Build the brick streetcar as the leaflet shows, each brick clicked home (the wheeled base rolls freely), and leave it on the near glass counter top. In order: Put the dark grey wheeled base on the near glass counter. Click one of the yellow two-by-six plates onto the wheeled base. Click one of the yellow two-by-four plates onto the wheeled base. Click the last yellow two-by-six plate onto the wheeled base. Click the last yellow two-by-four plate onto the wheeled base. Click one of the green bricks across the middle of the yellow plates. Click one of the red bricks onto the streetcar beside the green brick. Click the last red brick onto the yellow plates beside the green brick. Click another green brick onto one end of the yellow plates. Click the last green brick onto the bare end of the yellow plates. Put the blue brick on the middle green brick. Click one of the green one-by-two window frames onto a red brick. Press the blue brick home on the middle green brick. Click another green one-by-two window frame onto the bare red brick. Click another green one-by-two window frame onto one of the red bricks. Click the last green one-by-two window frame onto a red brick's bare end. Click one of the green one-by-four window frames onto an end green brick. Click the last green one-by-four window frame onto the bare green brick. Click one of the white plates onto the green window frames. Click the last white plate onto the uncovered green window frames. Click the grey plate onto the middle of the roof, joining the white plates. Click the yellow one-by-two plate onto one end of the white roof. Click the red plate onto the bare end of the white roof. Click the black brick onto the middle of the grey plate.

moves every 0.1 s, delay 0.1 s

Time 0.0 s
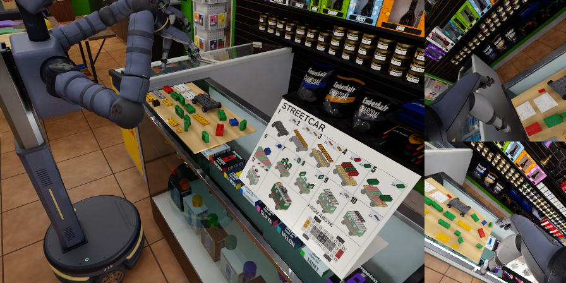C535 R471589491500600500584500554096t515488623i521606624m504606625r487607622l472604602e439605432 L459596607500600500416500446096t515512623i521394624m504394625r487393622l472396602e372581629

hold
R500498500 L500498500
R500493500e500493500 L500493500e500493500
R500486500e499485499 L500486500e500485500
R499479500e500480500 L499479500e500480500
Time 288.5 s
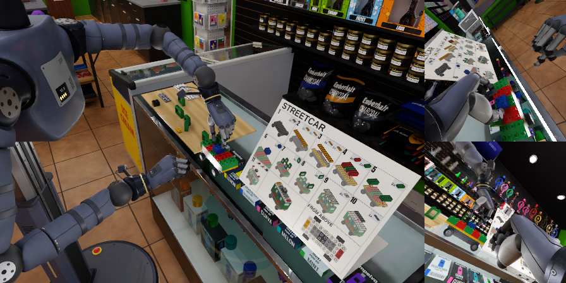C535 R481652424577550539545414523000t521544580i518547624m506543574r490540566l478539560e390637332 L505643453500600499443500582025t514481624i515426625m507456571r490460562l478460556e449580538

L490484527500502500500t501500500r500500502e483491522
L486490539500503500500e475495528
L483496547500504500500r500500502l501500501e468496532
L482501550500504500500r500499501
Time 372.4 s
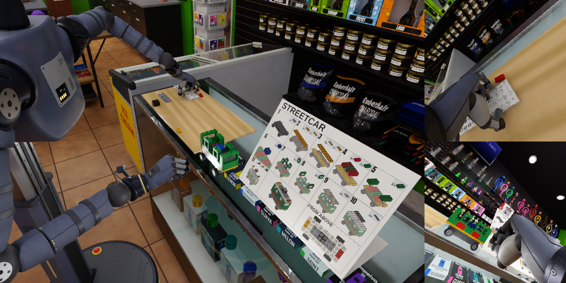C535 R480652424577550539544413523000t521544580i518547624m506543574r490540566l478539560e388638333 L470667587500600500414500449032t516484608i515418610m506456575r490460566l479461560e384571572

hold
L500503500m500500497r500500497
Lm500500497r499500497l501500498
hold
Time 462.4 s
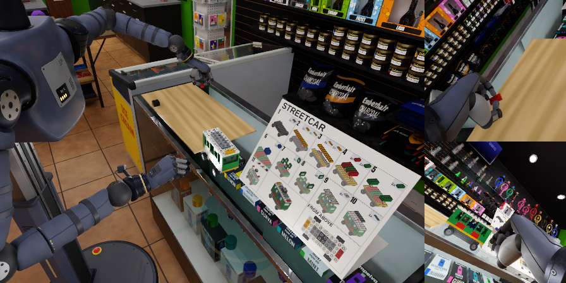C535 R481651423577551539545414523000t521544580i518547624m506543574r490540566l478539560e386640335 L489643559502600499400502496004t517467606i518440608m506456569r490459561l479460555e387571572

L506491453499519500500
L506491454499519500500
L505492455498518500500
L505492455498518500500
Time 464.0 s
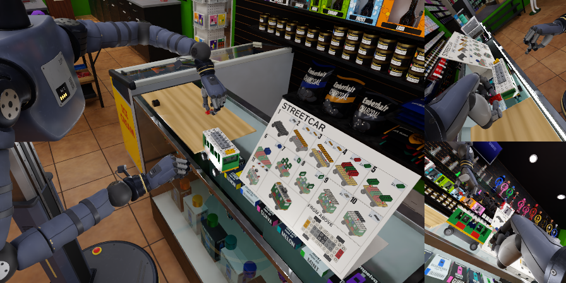C535 R481651423577551539545414523000t521544580i518547624m506543574r490540566l478539560e386639335 L498633478495600493448503585004t517467606i518440608m506456569r490459561l479460555e429582557

L503516476499507501500e517510484
L501518486500504500500
L501515494
L500509499500500500500
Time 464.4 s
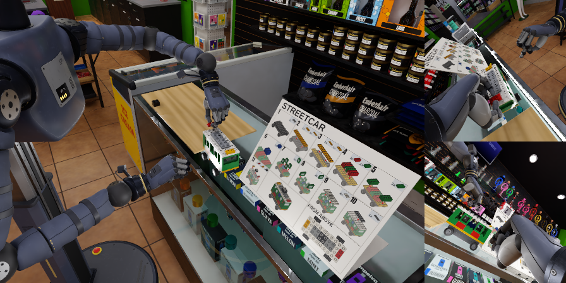C535 R481651423577551539545414523000t521544580i518547624m506543574r490540566l478539560e386639335 L499640469494600493456503590004t517467606i518440608m506456569r490459561l479460555e437585550

hold
hold
hold
L501501500498500500500
L501502500496499500500
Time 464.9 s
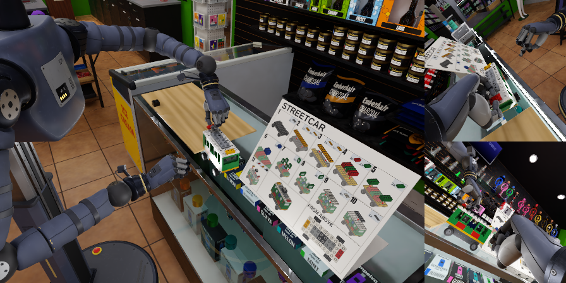C535 R481651423577551539545414523000t521544580i518547624m506543574r490540566l478539560e386639335 L499641469493600493456503590004t517467606i518440608m506456569r490459561l479460555e437586550

L500503501
L500503501
L500502500
L500502499
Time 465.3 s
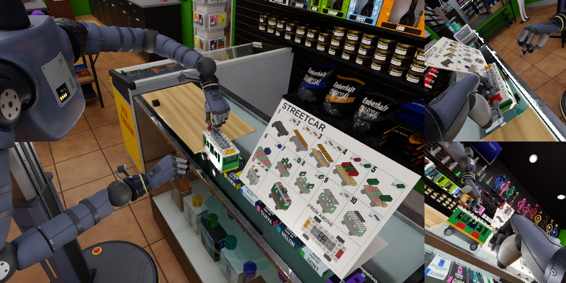C535 R481651423577551539545414523000t521544580i518547624m506543574r490540566l478539560e386639335 L500643469493599490456506589004t517467606i518440608m506456569r490459561l479460555e436588550

L500502499
L500502500
hold
Lt501499500i501503499
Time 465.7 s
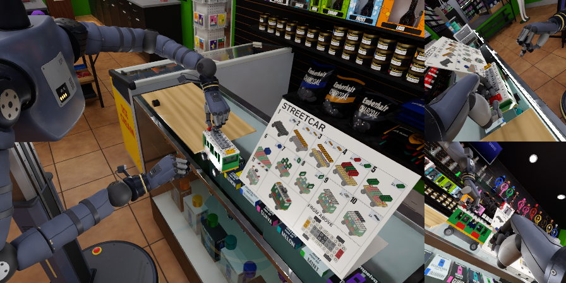C535 R481651423577551539545414523000t521544580i518547624m506543574r490540566l478539560e386639335 L500643469493599490456507589004t517467606i518440608m506456569r490459561l479460555e436588550

L500501500
hold
hold
hold
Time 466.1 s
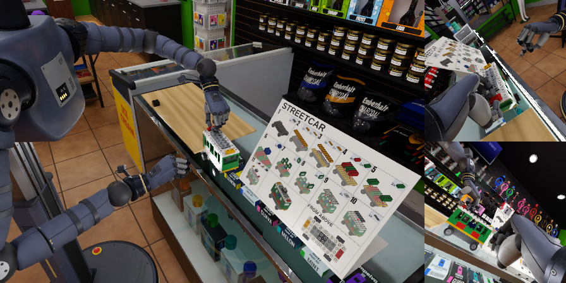C535 R481651423577551539545414523000t521544580i518547624m506543574r490540566l478539560e386639335 L500643469494599490456507589004t518467606i519440608m506456569r490459561l479460555e436588550

L499499500
L500498500
L500498500
L500499500500501499500
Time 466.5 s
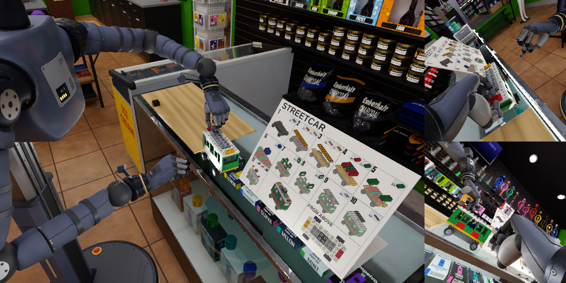C535 R481651423577551539545414523000t521544580i518547624m506543574r490540566l478539560e386639335 L499643469493599490456506589004t518467606i519441608m506456569r490459561l479460555e436588550

L500501501
L500502501
hold
hold
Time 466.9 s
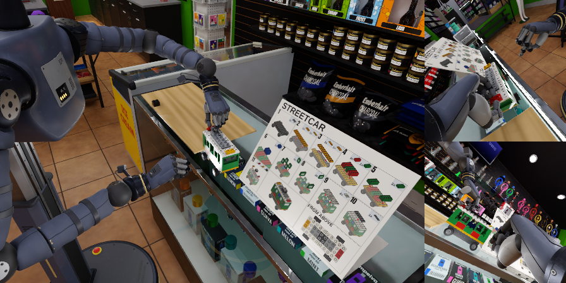C535 R481651423577551539545414523000t521544580i518547624m506543574r490540566l478539560e386639335 L499643469494599490456507590004t518467607i519441608m506456569r490459561l479460555e436588550

hold
Li500501499
Lt499500500i500501500
Lt500502500i500498500
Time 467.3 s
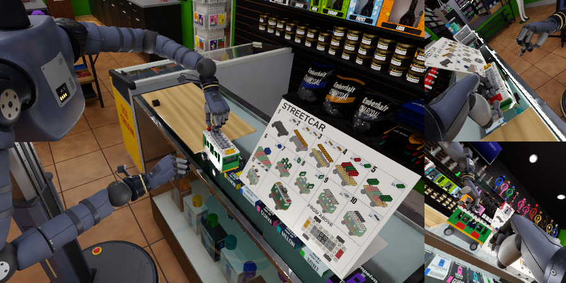C535 R481651423577551539545414523000t521544580i518547624m506543574r490540566l478539560e386639335 L499644469494599490456507590004t518467607i519441608m506456569r490459561l479460555e436588550

Lt500503500i500497500
Lt500505500i499495500
Li499495500m500500503r500500502l500500502
Lm500501504
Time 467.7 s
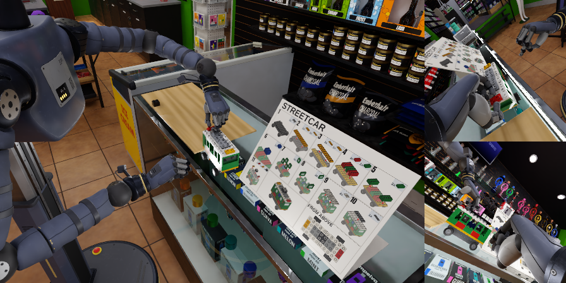C535 R481651423577551539545414523000t521544580i518547624m506543574r490540566l478539560e386639335 L500644469494599490456507590010t518471606i518437608m506456569r490459561l479460555e436588550

Lm500500504r500500502
Lr500500502l500500502
Lm500500502r500500502
Lr500500502
Ll501501501
Lr500501501
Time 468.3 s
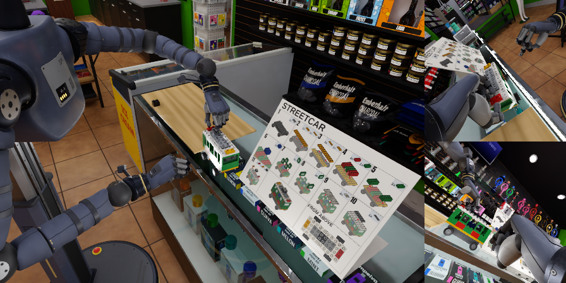C535 R481651423577551539545414523000t521544580i518547624m506543574r490540566l478539560e386639335 L500644469494599490456507590012t518473607i518434608m506457574r490460566l479461559e436588550

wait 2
L499498499
L499496499
L500492500
L500489500
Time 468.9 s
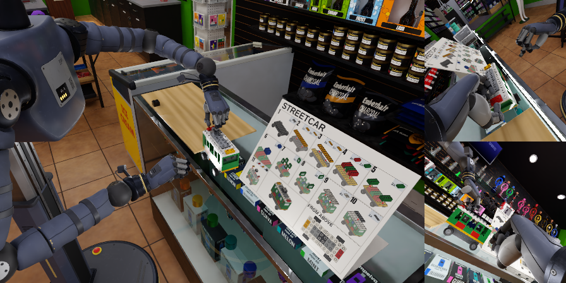C535 R481651423577551539545414523000t521544580i518547624m506543574r490540566l478539560e386639335 L499642469494599490456507590012t518473607i518434608m506457574r490460566l479461559e436588550

L500488500
L500489500
hold
L500498500
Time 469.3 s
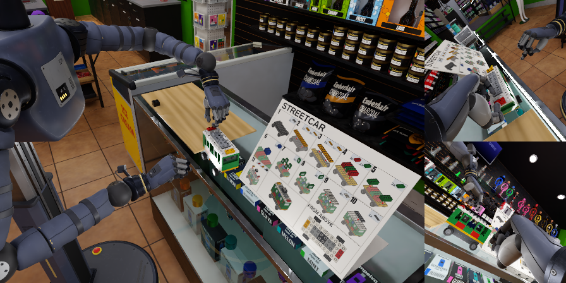C535 R481651423577551539545414523000t521544580i518547624m506543574r490540566l478539560e386639335 L499638469494599490456507590012t518473607i518434608m506457574r490460566l479461559e436586550

hold
hold
R506491508500502500500 L498504505505501497500t499495500i500505500
R514481517500503500500 L497507508510502494500
R520475525500505499500 L498506507508501495500i501505500
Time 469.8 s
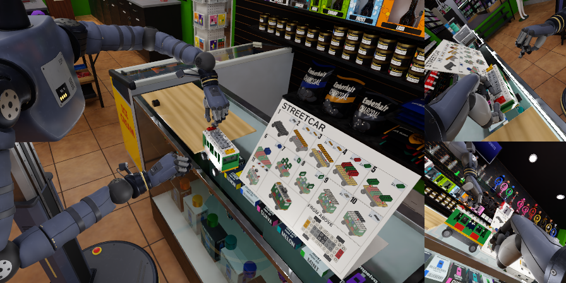C535 R483649425578550538545414522000t521544580i518547624m506543574r490540566l478539560e386640337 L499639470497600495457503590009t517470607i518437608m506457574r490460566l479461559e436586551

R524475528500506499500 Lt500498500i500505500
R529478529500507500500e529511537 Lt500498500i500505500
R533483527500506500500e533508536 Lt500498500
R533489523500506500500e530505534 L500500499t500497500
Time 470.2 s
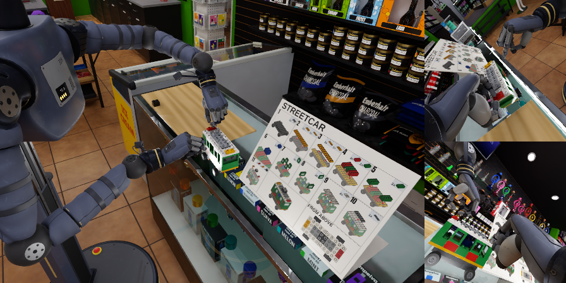C535 R494639437581550531547413518000t521544580i518547624m506543574r490540566l478539560e394646352 L499640472500600499458500591002t517467607i518442608m506457574r490460566l479461559e436585551

R530494518500505500500 Lt500497500
R525497514500503500500 Lt501500499i501502499
R520500510500502500500 Lt501496497i501506497m500500498r500499498l500500498
R511505506 Lt500500499i500502499m500499500r500499500l500500501
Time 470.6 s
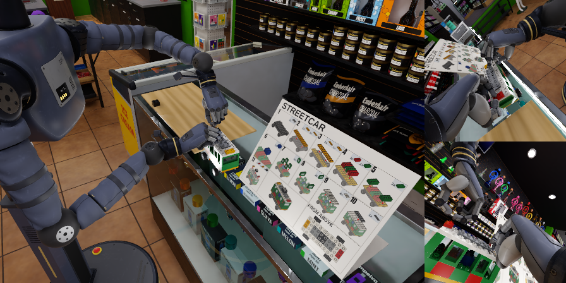C535 R507637444583550526548413515000t521544580i518547624m506543574r490540566l478539560e405648365 L499640472500600499458500591000t518464606i519444608m506457574r490460566l479461559e436585551

R503510502 Lt500495498i500504498m500500498r500500498l500500499
R500511499 L499503499t500500502i500497502m500500501r500500501l500500501
R499508499 L499506499
R500506500 L499508500
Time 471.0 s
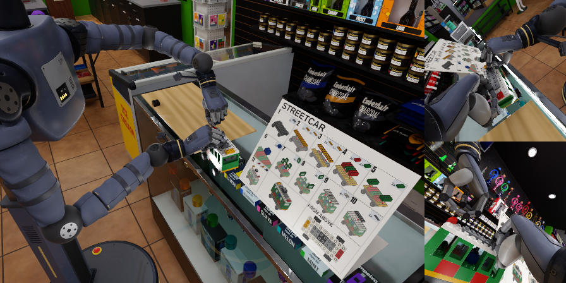C535 R509640445583550525548413515000t521544580i518547624m506543574r490540566l478539560e406648368 L499641472500600499458500591000t518462606i519446607m506457573r490460565l479461559e436585551

R500506500 L500507501t500501500
L500506501i499499500
Ri500498499 L501506501
Ri500497499 L501507501i499498501
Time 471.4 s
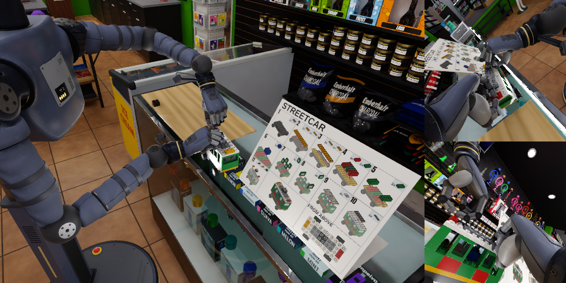C535 R508641445583549525547413514000t521544580i517550625m506543574r490540566l478539560e405648368 L498642471500600499458501591000t518463606i519444607m506457574r490459566l479461560e436586551

L501508502i499498502
R502504499500501501500 L500509502
Ri500497499 L499509502i499498503
Ri500496499 L499509503
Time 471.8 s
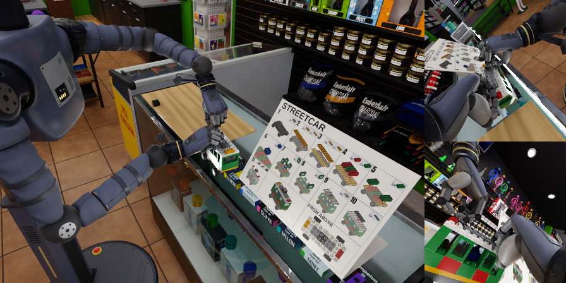C535 R508641445583549525547413514000t521544580i517550625m506543574r490540566l478539560e405648368 L499643471501600499458502591000t518463606i519444606m506457574r490459566l479461560e436586551

Li499497504
Ri501495498 L500507502
Ri501494498 L500505502i499497505
Ri501494498 L500503501
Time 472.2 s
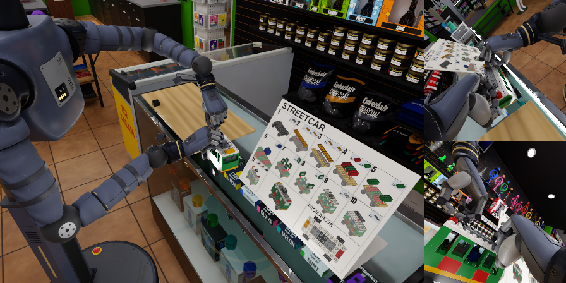C535 R508641445583549525547413514000t521544580i517551625m506543574r490540566l478539560e405648368 L499643471501600499458502591000t518463606i519444606m506457574r490459566l479461560e436586551

Ri501492497 L500502501i499497505
R502501500i501493498 L500501501
R502497500 L500499501i499497503
R501491500i501493498 L501495501e501493501
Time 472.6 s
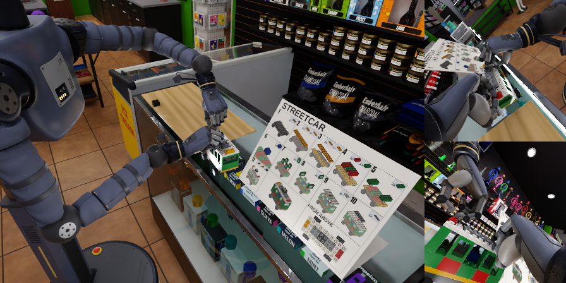C535 R508641445583550525548413514000t521544580i517549625m506543574r490540566l478539560e405648368 L499642471500600499458501591000t518463606i518443609m506457574r490459566l479461560e436586551

R500487500i501494498 L501491501
R500488500i500499499 L500487500i500500499
R498491499i500501500 L499486499i501502497
R487495494500499500500 L500490500
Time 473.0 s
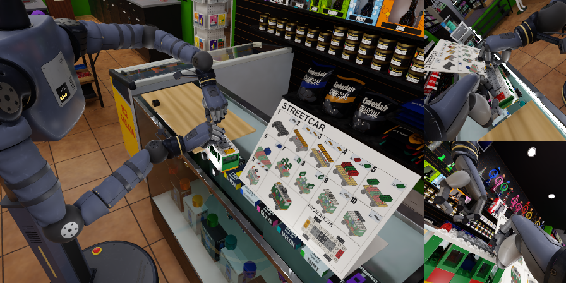C535 R509637445583550525548413514000t521543580i518544623m506543574r490540566l478539560e406648368 L499638472500600499458500591000t518463606i518441610m506457574r490459566l479461560e436584551

R476499488500497500500e485500477 L500496500
R467503481500495500500i500502501e477499467
R462507476500494499500e470497463
R462514474500493499500e465494462
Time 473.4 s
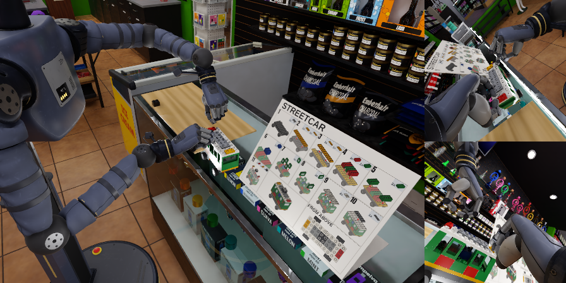C535 R498637439582550529547413517000t521543580i518545624m506543574r490540566l478539560e401648359 L499636472500600499458501591000t518463606i519443608m506457574r490459566l479461560e436583552

R467520473500493500500i499502501e466490464 L499499501
R475524475500494500500e472489469 L497497507
R482525478500495500500e481488473 L495494513
R487523482500496500500 L492493518
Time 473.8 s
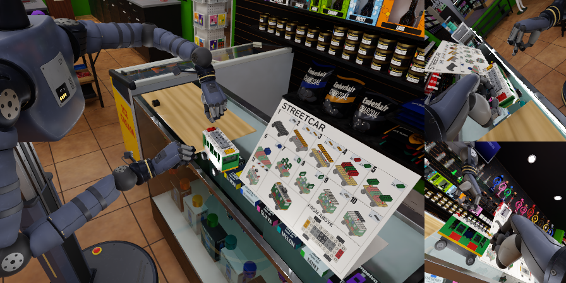C535 R485645428579550536545413521000t521544580i517546624m506543574r490540566l478539560e387644344 L498635473500600500458500591000t518463606i519443608m506457574r490459566l479461560e435582552

R490518487 L491495518
R495511493 L494498512
hold
hold
